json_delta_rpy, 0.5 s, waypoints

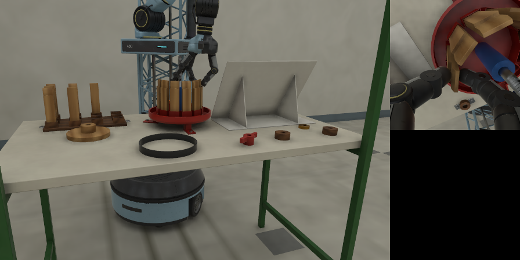R 459 490 926, 2 -7 -100, 25 -97 8, 7, tips 0 -17 176, 30 103 173, 0 14 178, -30 100 175. Base. Camera 1555 971 1063, -87 -40 -28, -42 91 2

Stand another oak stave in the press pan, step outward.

{"arm": {"position": {"x": 2.5, "y": -2.8, "z": 61.1}, "rotation": {"roll": 0.4, "pitch": 0.0, "yaw": 0.5}, "grip": 0.14, "thumb": {"thumb_x": 0.0, "thumb_y": -6.3, "thumb_z": 0.1}, "index": {"index_x": 0.0, "index_y": 16.5, "index_z": -11.1}, "middle": {"middle_x": 0.0, "middle_y": 7.3, "middle_z": 0.1}, "ring": {"ring_x": 0.0, "ring_y": 21.9, "ring_z": -14.8}}}
